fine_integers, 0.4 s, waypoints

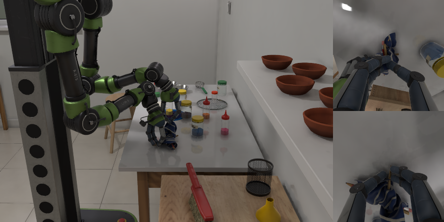R 357 47 17, 0 0 -100, -75 66 0, 7, tips 0 -12 146, 12 12 146, -12 12 146. L 413 133 89, 2 -21 -98, 97 26 -4, 0, tips 0 4 142, 12 -3 144, -12 -6 145. Base. Camera 507 -1347 728, -7 93 -37, 100 7 -1
35702,4699,1715,-12982,28599,-15,740,0,-1248,14558,1152,1206,14614,-1151,1197,14645,41333,13347,8927,18148,23755,-2321,0,0,389,14222,1152,-306,14386,-1151,-560,14521,0,0,0

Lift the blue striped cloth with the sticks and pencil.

35792,4741,1610,-12983,28599,-12,0,0,-494,14560,1151,631,14617,-1151,475,14655,41327,13346,8925,18149,23755,-2321,0,0,-116,13994,1152,15,14258,-1151,106,14227,4,-15,1
